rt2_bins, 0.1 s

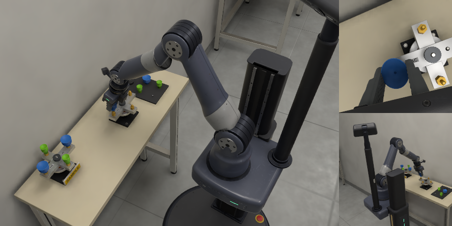R 86 -528 992, 1 -33 -94, -100 -4 0, 34. Base. Camera 801 223 2062, -56 -37 -74, -55 84 0

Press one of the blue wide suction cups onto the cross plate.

0 128 128 128 128 128 128 190 128 128 128
